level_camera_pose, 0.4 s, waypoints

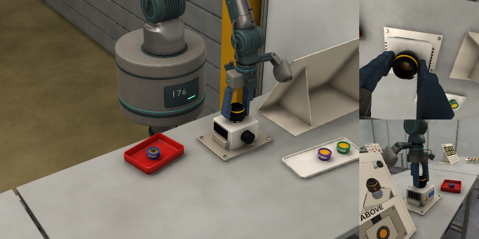R 191 972 1560, 0 100 0, 91 0 41, 56. Base. Camera 1082, -1 54 84, 100 1 0
R548743640500600500591500541056 B500500500

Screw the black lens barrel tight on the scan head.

R547743640500600500591500541045
